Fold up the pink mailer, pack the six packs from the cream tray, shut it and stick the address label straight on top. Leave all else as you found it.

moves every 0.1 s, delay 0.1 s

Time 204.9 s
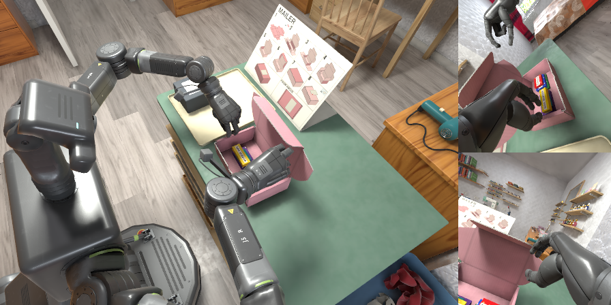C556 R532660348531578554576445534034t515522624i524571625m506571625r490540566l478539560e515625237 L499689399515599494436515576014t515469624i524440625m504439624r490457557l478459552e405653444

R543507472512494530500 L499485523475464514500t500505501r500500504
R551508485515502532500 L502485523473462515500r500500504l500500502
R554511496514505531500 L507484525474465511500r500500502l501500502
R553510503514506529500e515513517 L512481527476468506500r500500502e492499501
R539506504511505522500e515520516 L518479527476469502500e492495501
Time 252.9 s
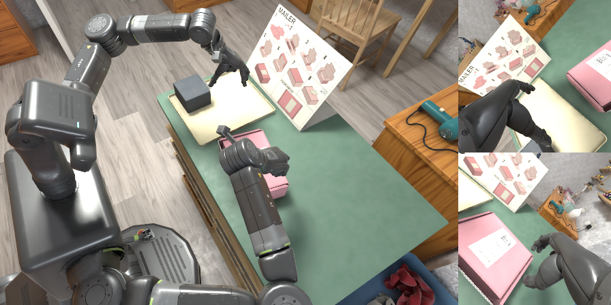C556 R528679355503600502584496554053t515513625i524579625m506584625r490540566l478539560e524646265 L500667432483598495405482473096t515512623i524394624m506394625r490460566l479461559e408629441

R498524541t500509500i500495500m500488500
R497526533t500508500i500495500m500495500
R497528528t500504500i500497500m500494500
R498525517500500500500t500501499i500498499m500498499
R499521508t501506498i500496499m500495499r500500498l500500499
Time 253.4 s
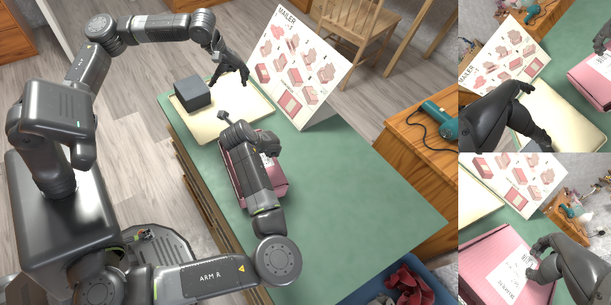C556 R527692377503600502583497555027t515526625i524568626m506570626r490540566l478539560e522651284 L500667432483598495405482473096t515512623i524394624m506394625r490460566l479461559e408629441

R499515501t500502500i500499500m500499500r499500500l501500500
R500510499t500505499i500498500m500498500r500500499l500500499
R499507498t501508499i499497500m500497499r500500497l500500497
R500507498499500501500t501509498i499495499m500496498l501500497
R502507499496500506500t501507498i499496499m500497499r500500497
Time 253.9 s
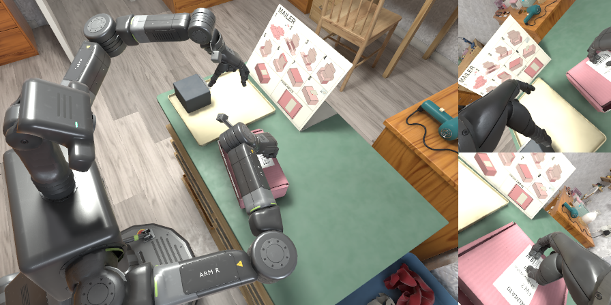C556 R526698379503600502583496555019t515530623i524565625m506565625r490540565l478539558e522655286 L499667432483598495405483473096t515512623i524394624m506394625r490460566l479461559e408629441

R503507499493500510500t501503499i500499499m500499500r500500497l501501498
R501507498494500509500t499491503i501505502m500504502r500501503l500500502
Rt499490503m500505502l500500504e499499503
R499499498501500499500i501507503m500506503 L500498498
Ri501509503m500506503r500500502 L500499499
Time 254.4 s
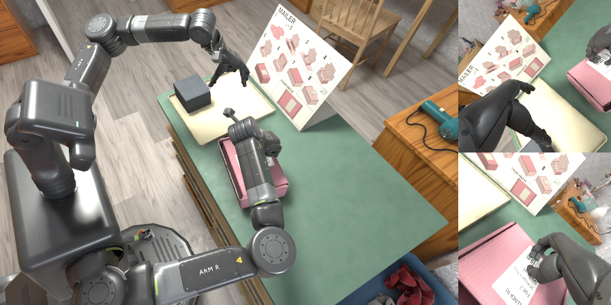C556 R527697380493600497583507555017t515530624i523561624m506563624r490541564l479539558e521654289 L500667432483598495405482473096t515512623i524394624m506394625r490460566l479461559e408629441

Ri501509502m500505502
Rm500505502
Ri501507501
R500502498499500501500i501507501
R501504498497500502500m501504501 L500499499
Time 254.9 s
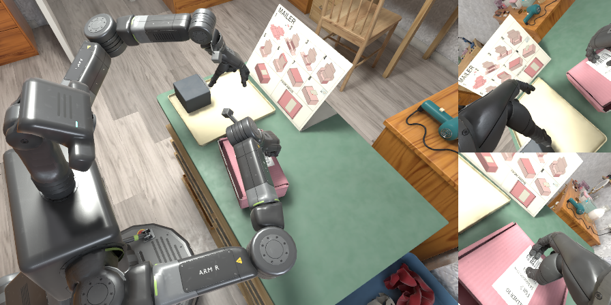C556 R527697380495600498583505555024t515527625i523567625m506566625r490541566l479539560e521653288 L500668432483598495405482473096t515512623i524394624m506394625r490460566l479461559e408629441

R501507497496500503500i501505501
R500510496
R499512495
hold
hold
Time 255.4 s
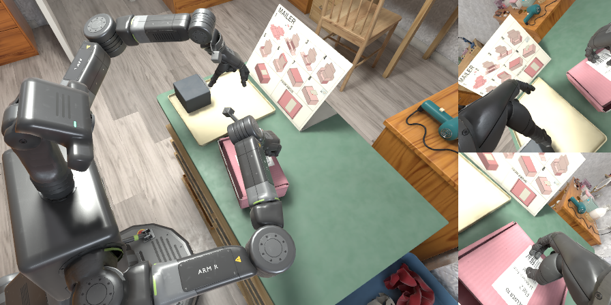C556 R527697380494600496583507555025t515527625i524567625m507567625r490541566l479539560e521653289 L499668432483598495405482473096t515512623i524394624m506394625r490460566l479461559e408629441

R500496495
R500480492t500497500i501507502m500506502
R503468478500501500500t500492499i500512500m500511500
R503465462502500498500t500487500i499510499m499511499
R505470444502500497500t500483500i499512499m500513499
